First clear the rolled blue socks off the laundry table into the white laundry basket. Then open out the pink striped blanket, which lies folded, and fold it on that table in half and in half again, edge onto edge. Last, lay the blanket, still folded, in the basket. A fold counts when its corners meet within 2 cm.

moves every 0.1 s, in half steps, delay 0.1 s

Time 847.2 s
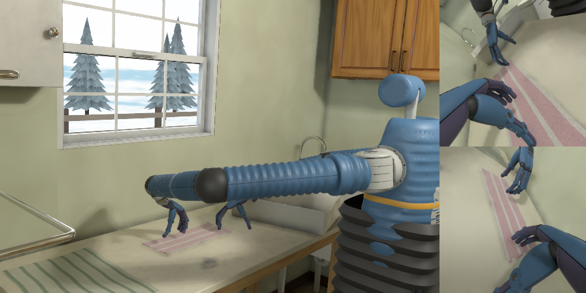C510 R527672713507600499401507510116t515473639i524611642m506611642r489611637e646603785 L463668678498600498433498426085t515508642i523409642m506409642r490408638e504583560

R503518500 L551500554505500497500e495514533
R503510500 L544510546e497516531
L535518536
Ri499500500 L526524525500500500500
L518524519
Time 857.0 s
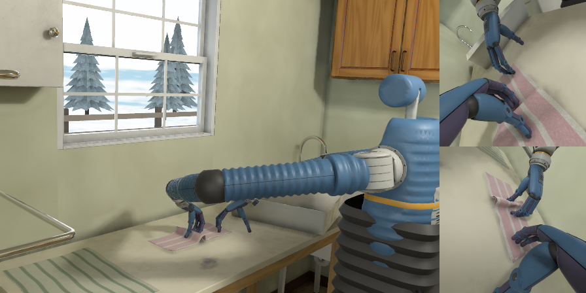C510 R527675712505600499401505510116t515473639i523611642m506611642r489611637e647606784 L480676696498600498433497425049t515492644i523428642m506429642r490430638e503588573

L507504504t500495500m500505500r500506500
L509504505499500502500t500495500i500503500m500505500r500506500
L509504505t500495500i500503501m500505500r500506500
L509504505499500502500t500495500i500503501m500505500r500506500
L509504505t500495500i500503501m500504500r500506500
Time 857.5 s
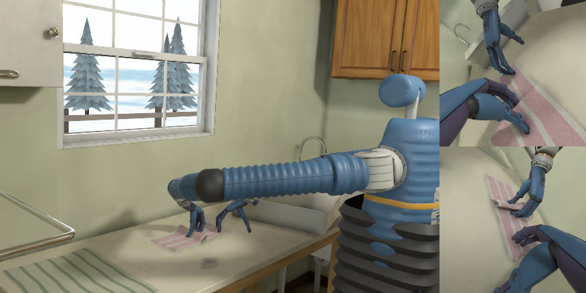C510 R527675712505600500401505510116t515473639i523611642m506611642r489611637e647606784 L481676698497600496434495425036t515486644i523434641m506435642r490439638e503587574

L509504505t500495500i500504500m500505500r500506500
L509502505t500495500i500504500m500504500r500506500
L509502505t500499500i500504500m500504500r500506500
L509502505i500503501m500505500r500506499
L509502505i500504501r500506499
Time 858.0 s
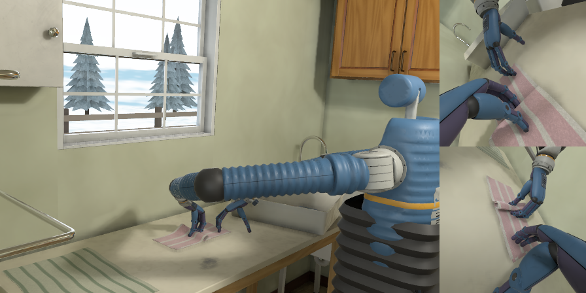C510 R527675712505600499401505510116t515473639i523611642m506611642r489611637e647606784 L482676699496600496434494425027t514483644i523440642m506442642r490449638e503587575

L509500505501500498500t500499500i500504500m500505500r500506500e501506508
L507500504503500497500t500499500i500504500m500505500r500505500e499504510
L506500502505500497500i500505500m500505500r500504500
L506500502t500499500m500505500
L506500500503500497500t500499500i500505500m500505500
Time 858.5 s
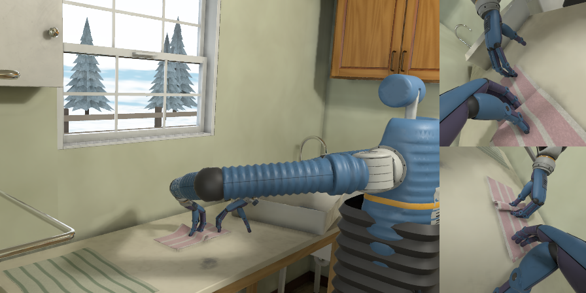C510 R527675712505600499401505510116t515473639i523611642m506611642r489611637e647606785 L483676700498600498434497425023t515486644i523447642m506449642r490457638e503587575

Li500505500m500505500
Lt501500500i500505500m500506499
L504502501500500500500i500505500m500506499
Li500505500
Lm500501500
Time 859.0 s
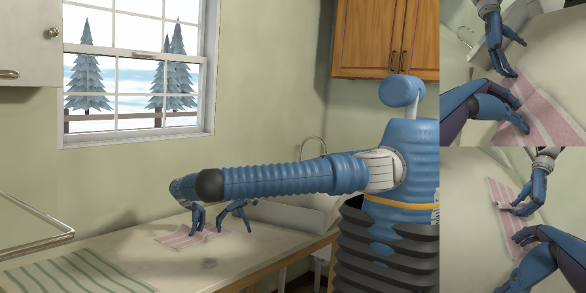C510 R527675712505600499401505510116t515473639i523611642m506611642r489611637e647606785 L483676700498600499433498425017t515487644i523454642m506455642r490458637e503587575

Lt500487501i498505497m500503498
Lt501475501i497509494m500506496
Lt502466499i496512492m499508495
Lt502468499i497511495m499508497
Lt502470498i497511495m499508497
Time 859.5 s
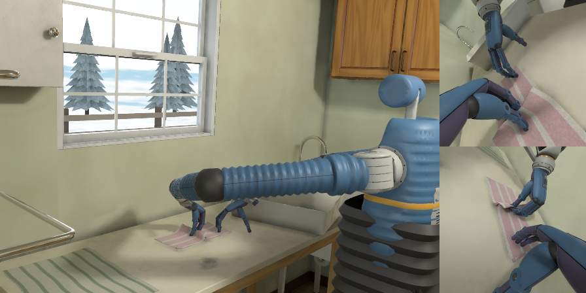C510 R527675712505600500401505510116t515473639i523611642m506611642r489611637e647606784 L483675700498600498434498425005t514480645i522460639m506459640r490458637e503587575

Li497512495
Lt502470498i496512494
Rm500499500 Lt502469498
hold
hold
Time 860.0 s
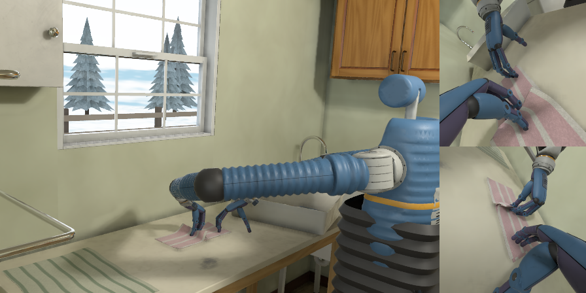C510 R527675712505600500401505510116t515473639i523611642m506611642r489611637e647606785 L483675700498600499434498425004t515480645i524462640m505460641r490458637e503587575

hold
hold
hold
hold
hold
hold
hold
hold
hold
hold
hold
hold
hold
Rm501500501
hold
hold
Rm500499500
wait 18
Rm499500500
hold
hold
Rm500499500
hold
hold
hold
hold
L506502500503500497500
L506500500505500494500t502464497i493512493m500508495
L506500502505500494500t502463497
L507500504504502495500i493513493m501509495
L509500505
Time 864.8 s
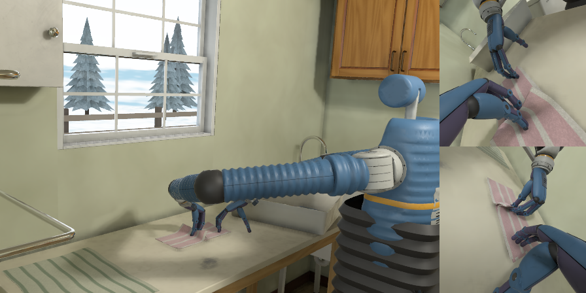C510 R527675712505600499401505510116t515473639i523611642m506611642r489611637e647606785 L483675701501600501434501425004t515479645i524461640m504460641r490458637e503589574

L510502506501500498500
L510502506t502463496i494515491
Rm501500500 L509502505
L509500505500500500500
L507500504499500502500
